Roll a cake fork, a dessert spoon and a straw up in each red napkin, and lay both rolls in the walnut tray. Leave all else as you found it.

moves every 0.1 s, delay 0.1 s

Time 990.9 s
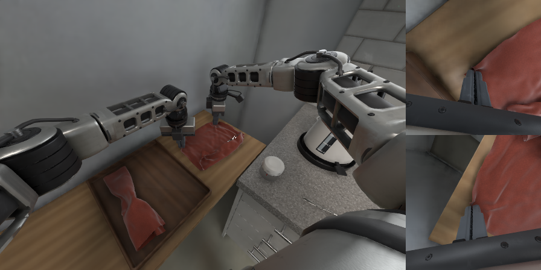C545 R512611381496600501501501400002e559534328 L478611346500600507600500501002e437547284 E478545

hold
hold
hold
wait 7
R501501499 L501501500
R501498499 L501497499
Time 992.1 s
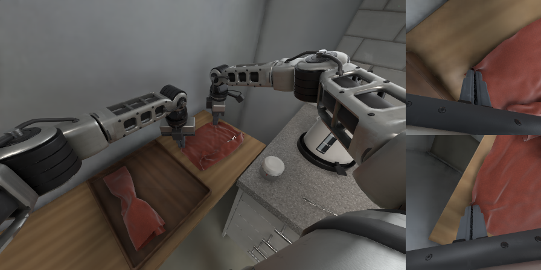C545 R512610380497600500501500400002e559534328 L478610346500600507600500501002e437547284 E478545

R502491500 L501491498
R503485499 L502486497
R503482498 L503484495500500501500
R504482497 L504483495501500501500
R506483496500500501500 L505482494501500501500
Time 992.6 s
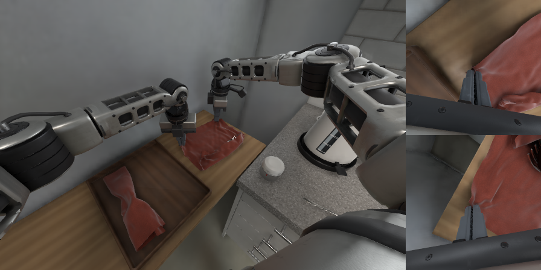C545 R514603379497600500501500400002e562530327 L480603344500600508600500501002e434543284 E478545

R508484494501500501500 L506482493501500501500
R508484493501500501500 L508484492501500501500
R508485492501500501500 L509486492501500502500
R508486491501500502500 L509486492501500502500
R509487490501500502500 L510486491501500502500
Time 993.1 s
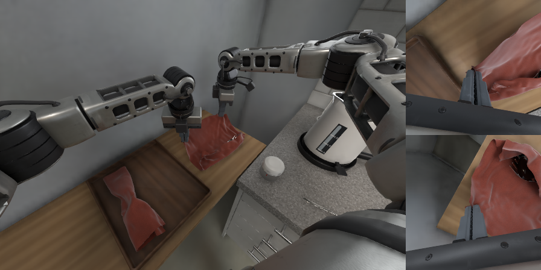C545 R518595375494600502501503400002e572525325 L484595340497599510600503501002e433538285 E478545

R510486489502500502500 L511487490502500502500
R511487488502500502500 L512488489
R512489488 L513490489501500501500
R513492488501500501500 L514492489502500502500
R513494489502500502500 L513494488502500502500
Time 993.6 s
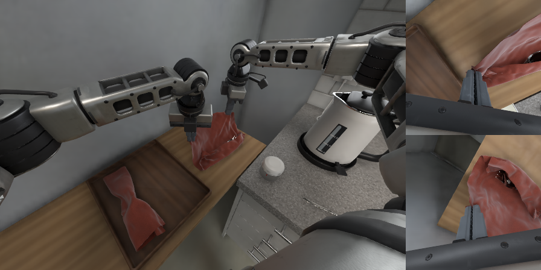C545 R524588369491599506501506400002e584523319 L491588334494599513600506501002e435535285 E478545

R514496488502500502500 L512496487501500502500
R514496488501500502500 L513497486501500502500
R514497487501500502500 L514498486502500502500
R514499487502500502500 L514500486502500502500
R514501487502500502500 L513502485502500502500
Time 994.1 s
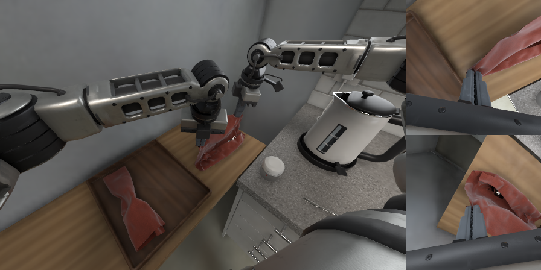C545 R532586362487599510500510400002e595524312 L498587327490598516599510502002e438534286 E478545

R514504487501500502500 L512505486502500502500
R514507487501500502500 L511507487502500502500
R513509487502500502500 L511509488501500502500
R512510488502500502500 L511510489501500502500
R510512488 L511511490502500502500
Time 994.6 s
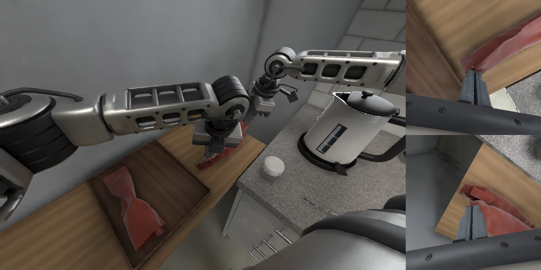C545 R539590355483598513500513401002e605527304 L504591320486597520599514502002e443535286 E478545

R509513489501500501500 L510511491
R508512491502500501500 L510511492501500501500
R507512493 L509512493501500501500
R505510495501500501500 L507510495
R503507496 L503507497
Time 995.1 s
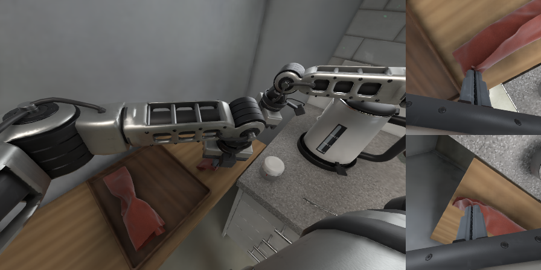C545 R543596351481597515500515401002e609529298 L509597316484596522599516502002e448538286 E478545

R502503498
L501501499501501500500
R500500500
hold
hold
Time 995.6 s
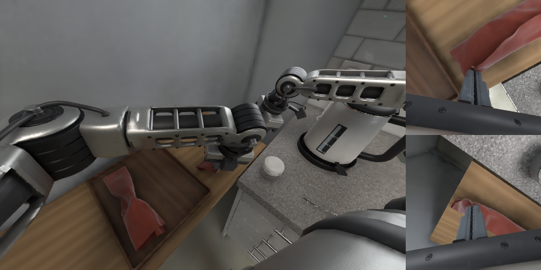C545 R544597350481597515500516401002e610530298 L510598315485596523599515502002e448538286 E478545

hold
R501500500500498500500 L500499500499502501500
R501500500501495500500 L500499499499505501500
R500500500501491499500 L500500499499508501500
R500500500501488499500 L499501499499511501500
R500500500501487498500 L500501499498513501500
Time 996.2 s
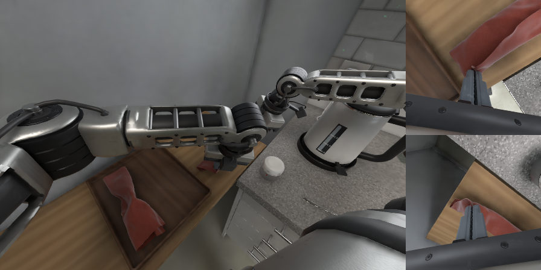C545 R544597350480597514510516402002e610530298 L509598315485596523598517493002e447537286 E478545

R501500500501486498500 L500500499498514501500
R501500500501485498500 L500501499498515501500
R500500500501484498500 L500501499498516501500
R500500499501484498500 L500501499498516501500
R502501499501485499500 L500501499498515501500
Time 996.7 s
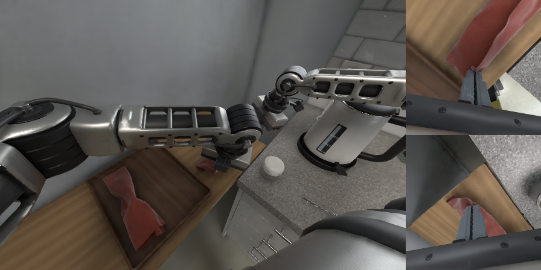C545 R544597350480597511537517409002e609530298 L510598314490597523592518465002e445537286 E478545

R502501499501485499500 L500501499498515501500
R502502499501485498500 L500501499498515501500
R501502499501484498500 L501501498498515501500
R501501499501484498500e498496502 L502501498498515501500e498500500
R502501499502485498500 L502501499498515502500
